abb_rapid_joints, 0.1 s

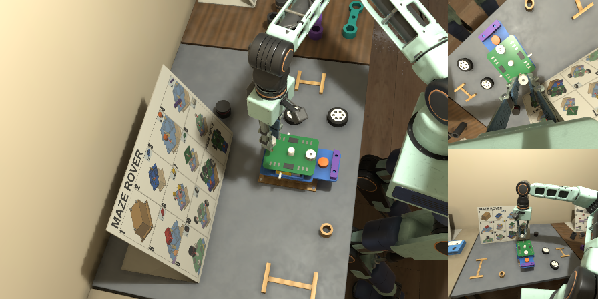R joints 35 70 105 117 -66 94 -86, 384 177 168, 0 0 -100, 15 99 0, 24. Torso joints 305. Base. Camera 148 757 1140, 28 -44 -85, -90 -42 -8
MoveAbsJ [35.2,70.4,105.4,117.0,-65.7,94.1,-86.0], vmax, fine, tool0;
g_MoveTo 23.7;
Set_torso [305.0];
Set_base [0.0,0.0,0.0];

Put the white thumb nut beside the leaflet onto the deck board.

MoveAbsJ [36.0,72.1,106.1,117.1,-66.4,95.6,-91.2], vmax, fine, tool0;
g_MoveTo 19.8;
Set_base [-0.2,0.0,0.0];
